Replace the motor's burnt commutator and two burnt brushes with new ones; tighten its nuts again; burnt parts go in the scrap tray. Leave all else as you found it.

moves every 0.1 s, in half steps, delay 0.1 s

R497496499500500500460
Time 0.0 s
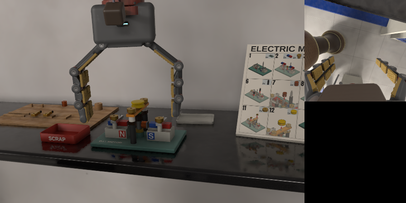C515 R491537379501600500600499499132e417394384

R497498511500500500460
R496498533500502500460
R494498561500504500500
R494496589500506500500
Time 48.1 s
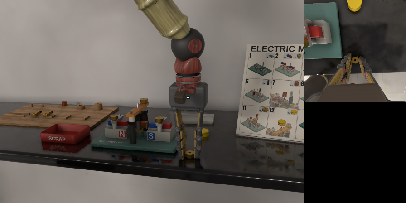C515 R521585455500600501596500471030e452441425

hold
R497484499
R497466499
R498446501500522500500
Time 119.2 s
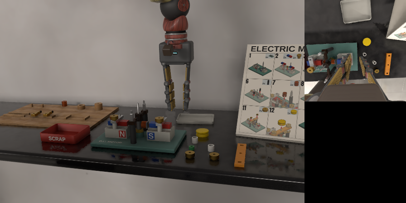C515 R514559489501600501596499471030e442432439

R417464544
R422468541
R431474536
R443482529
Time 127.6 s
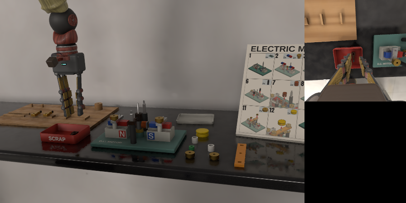C515 R434565503501600501596499471028e401413450

R576452456
R585468451
R588476449
R587478447
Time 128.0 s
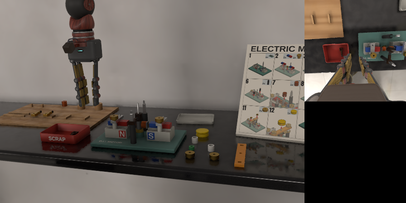C515 R451556494500600501596500471028e407408442

R584478446
R584478449
R580480451
R572486456
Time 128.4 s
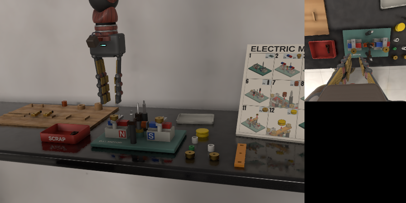C515 R469552483500600501596500471028e415407435

R559492463
R540498474
R520504483
R507506492
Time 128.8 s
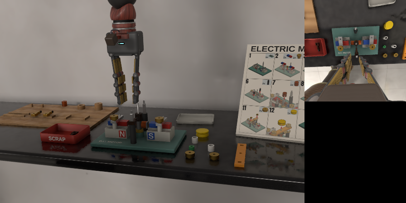C515 R481552477500600500596500471028e421409431

hold
R499496498
hold
hold
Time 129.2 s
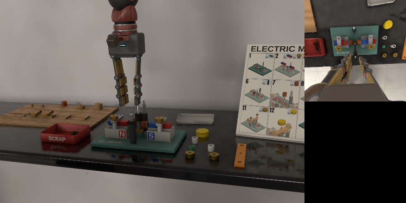C515 R482553476501600500596499471028e422409431

R498516497
R499536498
R496552498
R497552499
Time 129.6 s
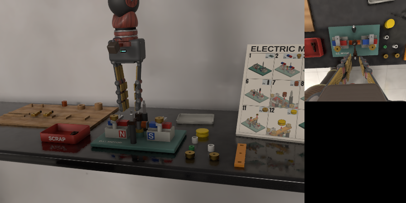C515 R482558476501600500596499471028e424412432

R499542498502500499500
R498528497
R498512497
R495502496
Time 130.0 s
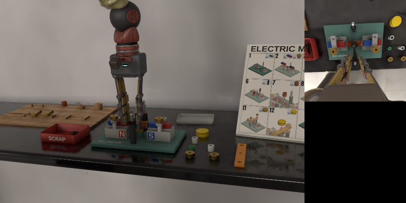C515 R482567476501600500596499471028e427417435

hold
hold
R497496499500500500485
hold
hold
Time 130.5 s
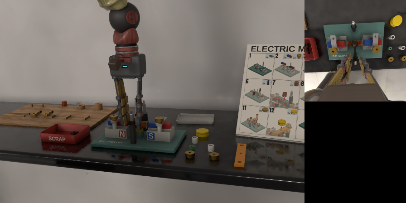C515 R482567476501600500596499471028e427418435

hold
hold
hold
hold
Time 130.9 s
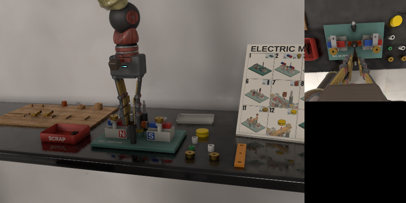C515 R482567476501600500596499471018e427418435

R498496497500500500494
R498494497
R499482498
R499468498
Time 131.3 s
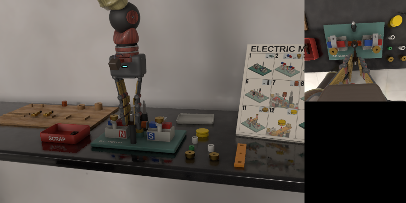C515 R482567476501600500596499471017e427418435

R498456497
R496448498
R497446499
R493448500
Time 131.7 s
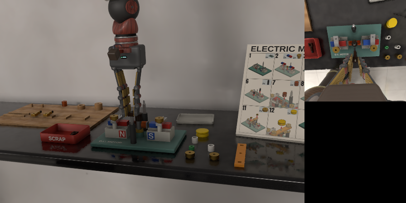C515 R482559476501600501596499471017e424413433

R468458509
R436474521
R410490532
R397502537
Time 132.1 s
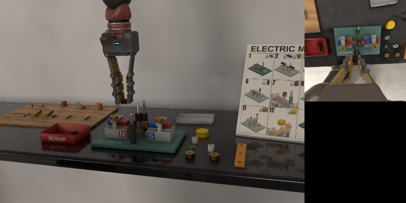C515 R476551478501600500596499471017e418407432

R393510539
R396518536
R401526532
R405532532
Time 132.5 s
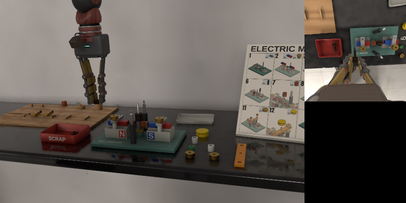C515 R454554487502600500596498471017e408405436

R407538531
R407540531
R410540532
R413542530
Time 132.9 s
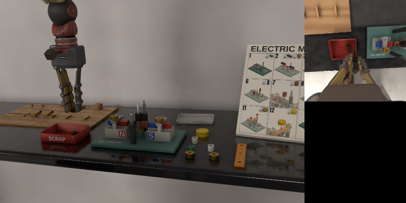C515 R434562494501600500596499471017e400407443

R430542523
R449542516
R472534507
R488524503
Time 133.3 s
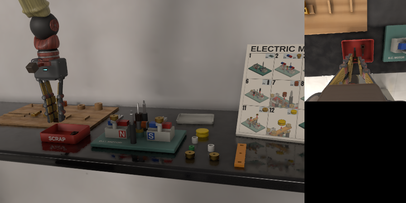C515 R419571500501600500596499471017e395412451

R498510501
hold
hold
hold
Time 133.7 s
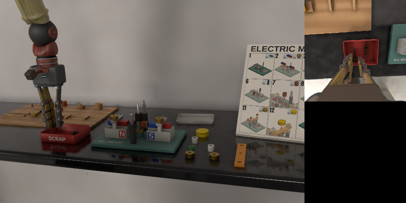C515 R418575500500600501596500471017e395415453

R499510498
R502522499
R502532499
R500530500
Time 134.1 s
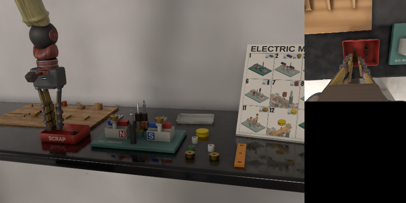C515 R418578500500600500596500471017e396417455

R499524498
R498514497
R498506497
hold
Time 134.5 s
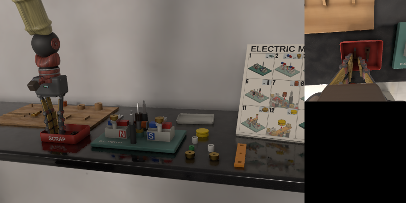C515 R418584500500600500596500471017e398421457

hold
R497498499500500500515
R499498498500500500510
hold
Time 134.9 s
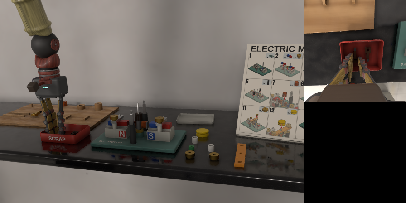C515 R418584501501600501596500471017e398421457

hold
hold
hold
R497488499
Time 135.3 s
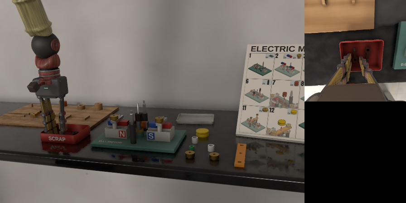C515 R418584500500600501596500471028e398421458

R497478499
R497464499
R498456497
R502444496
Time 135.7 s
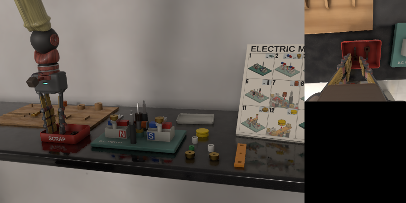C515 R418579501501600501596500471028e397419456

R507430496
R522422494
R546424492
R569438487
